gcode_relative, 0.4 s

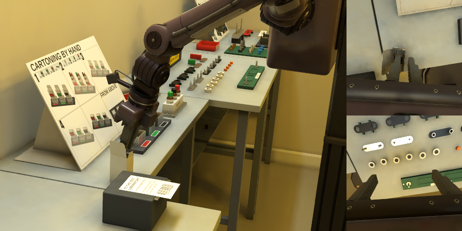R 467 -519 214, 0 0 -100, 0 -100 0, 110. L 371 494 96, 30 -4 -95, -14 -99 0, 15. Base. Camera -177 1659 612, 33 -89 -32, -93 -36 6

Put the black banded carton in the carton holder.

T2 G91 G1 X-0.1 Y0.8 Z-21.4 A0.0 B0.1 C0.2 S14.6
